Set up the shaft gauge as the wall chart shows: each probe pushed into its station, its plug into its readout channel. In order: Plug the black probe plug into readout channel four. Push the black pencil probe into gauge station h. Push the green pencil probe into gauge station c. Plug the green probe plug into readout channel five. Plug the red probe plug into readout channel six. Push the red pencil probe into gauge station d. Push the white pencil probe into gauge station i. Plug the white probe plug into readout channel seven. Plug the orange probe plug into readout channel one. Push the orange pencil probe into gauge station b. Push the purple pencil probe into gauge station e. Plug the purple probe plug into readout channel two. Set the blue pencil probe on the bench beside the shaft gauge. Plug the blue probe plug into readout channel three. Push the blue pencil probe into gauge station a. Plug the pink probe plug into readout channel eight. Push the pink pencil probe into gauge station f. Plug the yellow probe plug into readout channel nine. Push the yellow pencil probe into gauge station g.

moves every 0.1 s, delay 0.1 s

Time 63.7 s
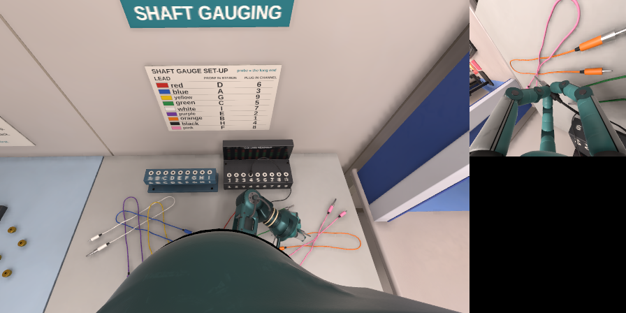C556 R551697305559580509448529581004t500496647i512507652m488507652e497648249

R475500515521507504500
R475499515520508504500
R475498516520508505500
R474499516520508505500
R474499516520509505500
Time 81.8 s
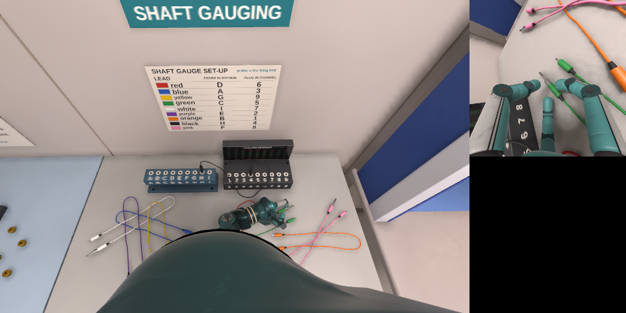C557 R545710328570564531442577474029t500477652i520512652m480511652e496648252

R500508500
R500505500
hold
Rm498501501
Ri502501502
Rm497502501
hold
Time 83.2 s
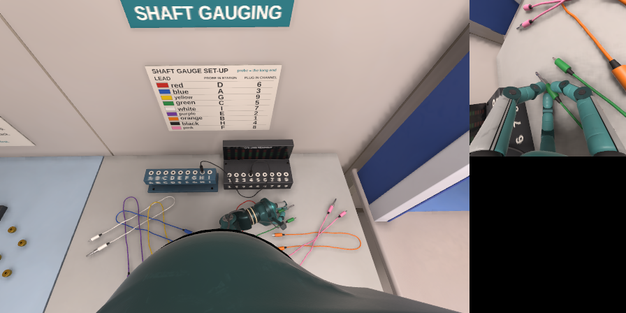C556 R546713329570564532442577474011t500488652i512507653m487507652e496648255

Rt500509495i484491490m516491490
Rt500505497i484491490
hold
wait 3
R500497500
R500492500
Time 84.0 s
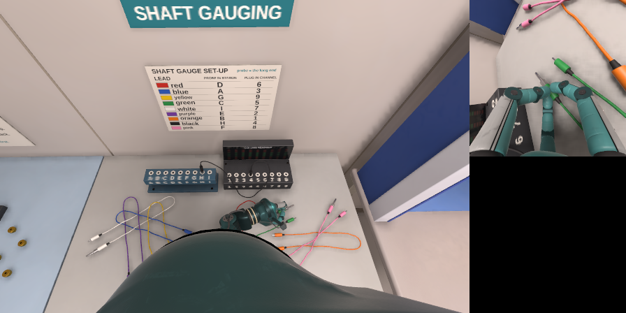C556 R546713328570564531442577474003t500496646i511506652m488507651e496648255

R500488500
R500486499
R500482500
R500480500
R500482500
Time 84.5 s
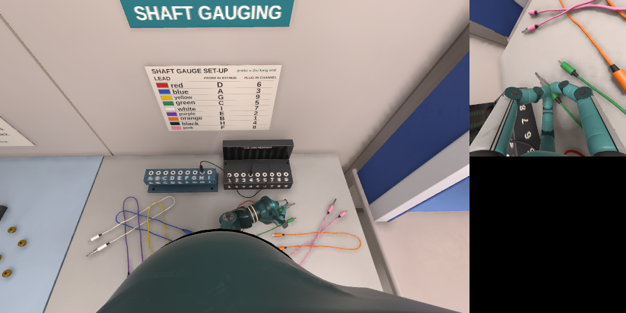C556 R546705328570564531442577474003t500496646i511506652m488507651e496648248

R500486500
R500490500
R500495500
R500498500
hold
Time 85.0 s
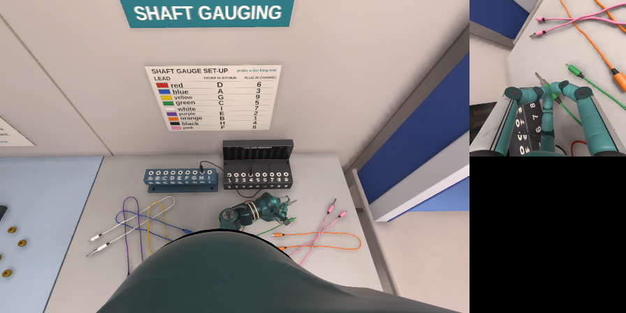C556 R546700328570564531442577474003t500496646i511506652m488507651e496648246

hold
hold
hold
hold
hold
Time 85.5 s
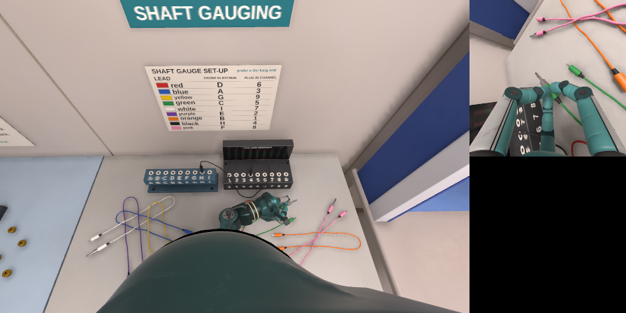C556 R546700328570564531442577474003t500496646i511506652m488507651e496648246

hold
hold
hold
R500491501
R500482501
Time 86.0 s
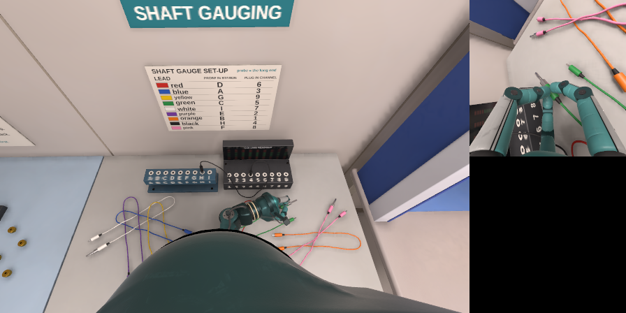C557 R546699328570564531442577474003t500496646i511506652m488507651e497648245

R499474502
R498467503501500499500
R496462505502501497500
R494460507502501496500
R493459509503501496500
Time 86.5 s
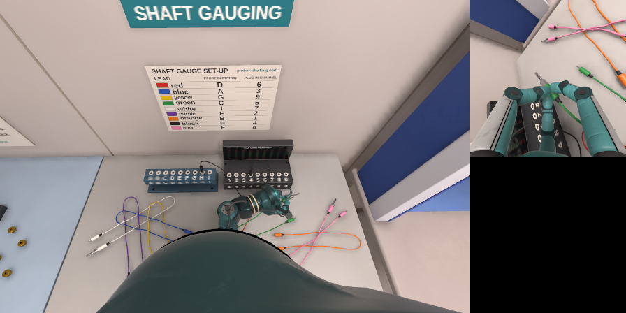C556 R545682330572562532444579476003t500496646i511506652m488507651e497648243

R492458507503501497500
R490459506503501497500
R489459505504502497500
R489459504504502497500
R488459503504501497500
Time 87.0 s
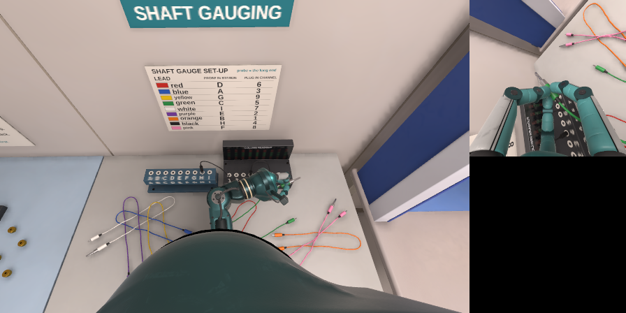C556 R540660334576555534447583482003t500496646i511506652m488507651e496648247

R487460502504501498500
R487460501504502498500
R487459501504502498500
R487460500503502498500
R487460500503502498500
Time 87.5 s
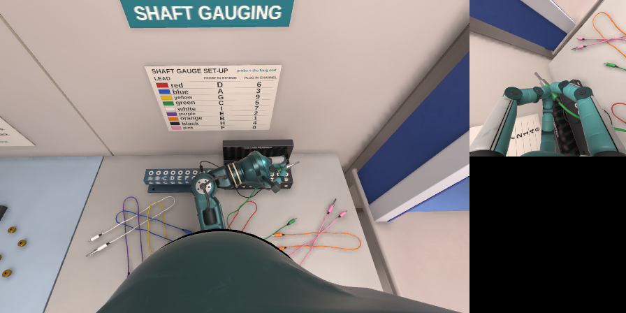C556 R533637334579550535450586490003t500496646i511506652m488507651e494648254

R487460501504501498500
R487460501503501498500
R487459500503501498500
R487459500503501498500
R488459500503501498500
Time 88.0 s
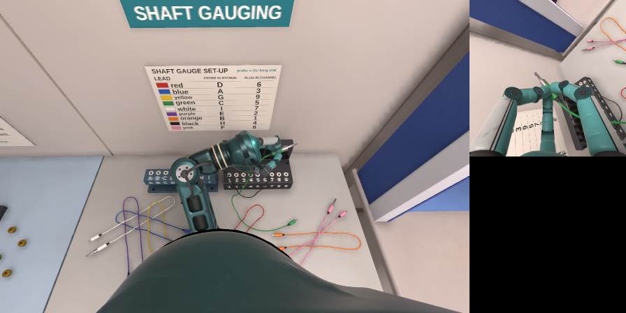C556 R525615334581545536453588496003t500496646i511506652m488507651e488645266

R488460500504502498500
R487460500504502498500
R487460499503501498500
R487459499503501498500
R487459498504501498500
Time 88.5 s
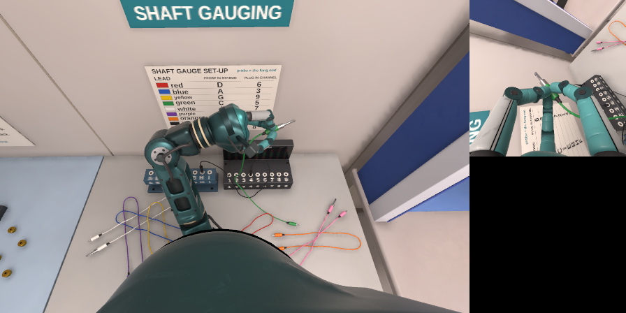C557 R519595334583541537455589502003t500496646i511506652m488507651e480640277

R487460498504501498500
R487460497503501498500
R487460496503501498500
R487459496504501498500
R488459496
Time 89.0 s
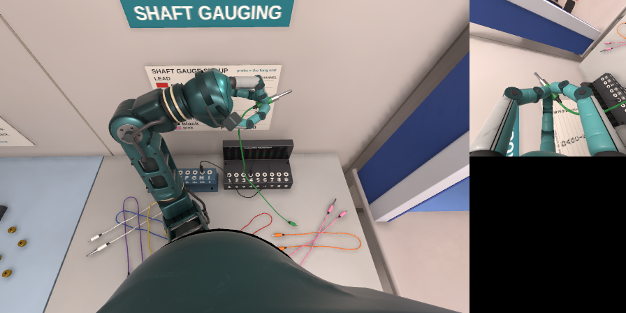C557 R511570332586535538459591509003t500496646i511506652m488507651e466626293

R488460495503500499500
R488460495503501498500
R488459495503501498500
R488459495503500498500
R489460494503500498500
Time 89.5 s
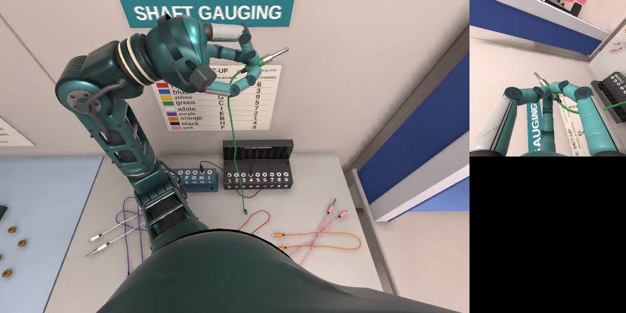C557 R505548330587531538461591514003t500496646i511506652m488507651e453609301

R489460493503500499500
R491464493502500499500
R493468493502500498500
R495475495
R496481496
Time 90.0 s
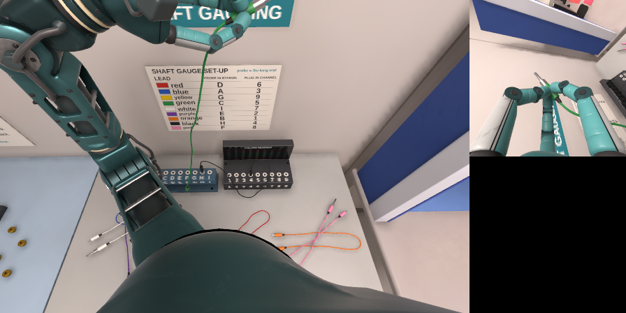C556 R500528326588528539463591518003t500496646i511506652m488507651e445593304

R498488497501500500500
R499493498
R499496500
hold
R500500500
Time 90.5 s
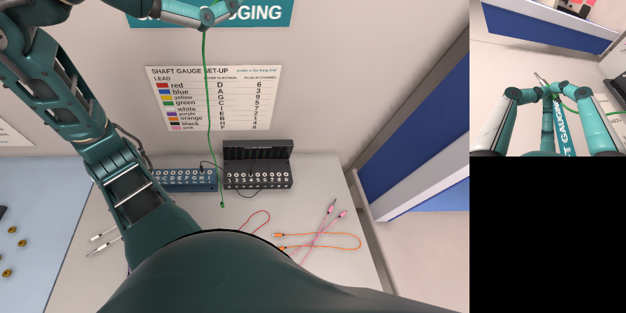C556 R498523325588527540463591519003t500496646i511506652m488507651e443589304

hold
hold
hold
hold
hold
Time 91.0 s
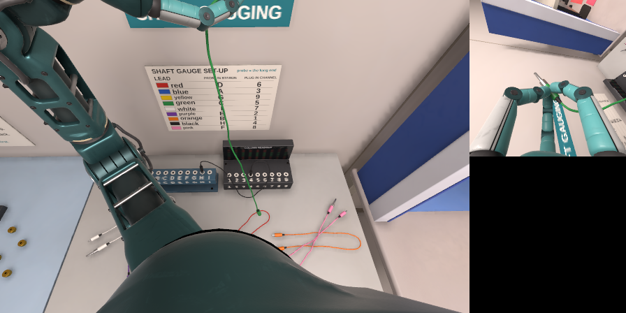C556 R498523325588527540463591519003t500496646i511506652m488507651e443590304

hold
hold
hold
R491501500500498500500
R482503500500496501500
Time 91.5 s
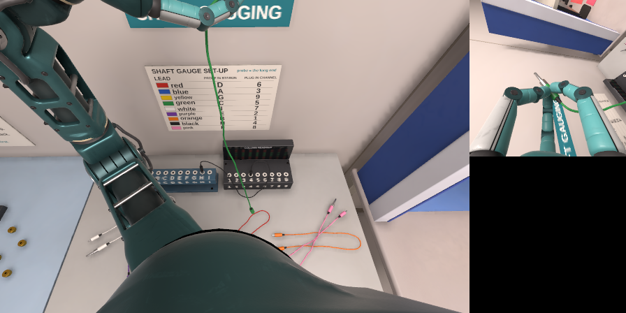C557 R498523325588527540463591519003t500496646i511506652m488507651e442590303

R476505499499494502500
R474506499499494503500
R473506498499494503500
R472507498498494503500
R471507498498493504500
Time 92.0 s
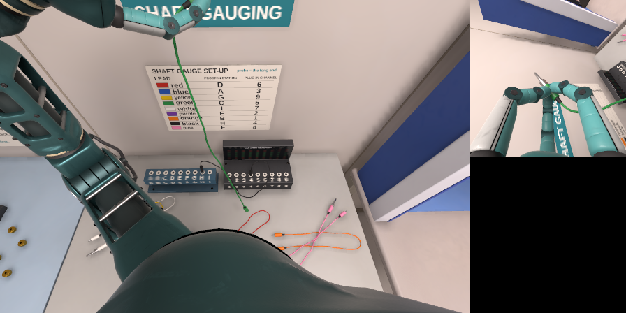C556 R484527325582531549458590513003t500496646i511506652m488507651e434590295

R469508497499493504500
R461510495499491504500
R453511494498489505500
R448511493498488505500
R448510494499487504500
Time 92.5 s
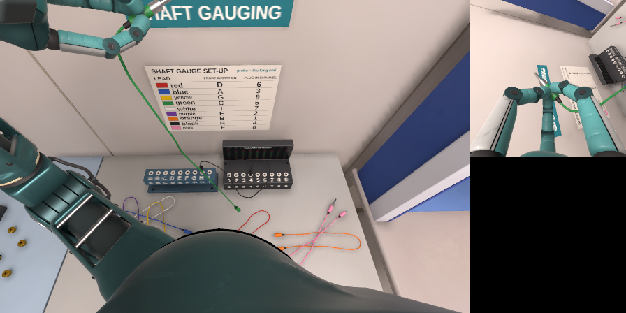C557 R463532323570539560449586503003t500496646i511506652m488507651e424589281

R449509495499487504500
R449509495498487505500
R450512492498486505500
R452515488498486505500
R456520481498487505500
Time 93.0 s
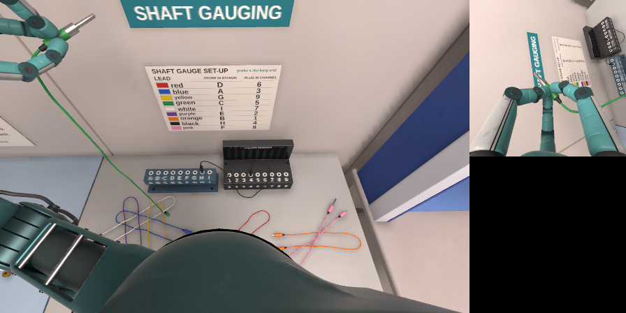C557 R434538320549545574444582487003t500496646i511506652m488507651e418588266

R461525476497487505500
R470530471497488505500
R480533467497489506500
R489536464496490506500
R496537463496491505500
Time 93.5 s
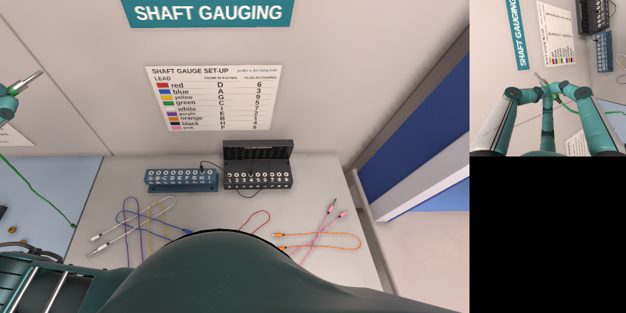C556 R416554305527553581441575471003t500496646i511506652m488507651e419598249

R501538463496492505500
R504538463496492505500
R507538463496492504500
R509538463495492504500
R512537463495492504500
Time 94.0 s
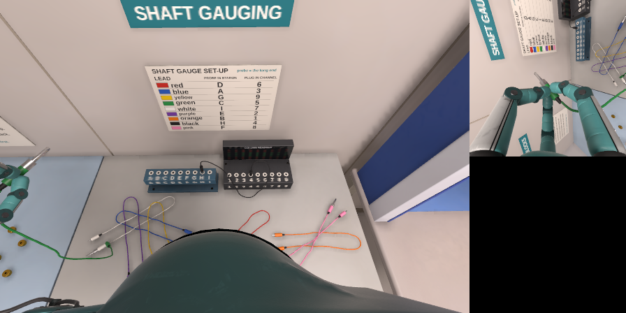C556 R417576284509560580441568456003t500496646i511506652m488507651e430615233

R514536464495492504500
R514533468495492504500
R513528473496493503500
R511522479497495502500
R508517484497496502500
